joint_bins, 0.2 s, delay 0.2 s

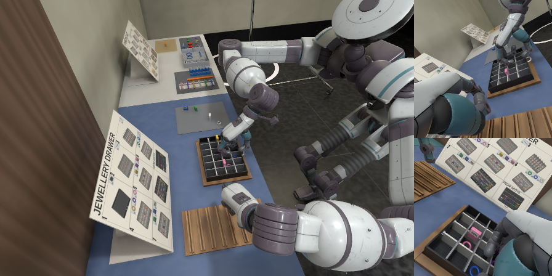R joints 127 24 -88 114 54 -91 92, 702 92 33, 0 5 -100, 100 -4 0, 17, tips 24 32 133, 25 85 135, 8 54 93. L joints 99 52 -36 76 107 -89 -55, 815 373 91, 5 -20 -98, -25 95 -20, 0, tips 45 -96 117, 40 -136 150, 7 -50 80. Torso joints 279. Base. Camera 966 719 742, -17 -71 -68, -96 28 -5

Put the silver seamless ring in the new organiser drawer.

129 147 128 138 130 132 120 36 128 128 128 128 128 128 128 128 128 128 128 128 128 128 128 128 0 128 128 128 128 128 128 128 128 128 129 128 128 128
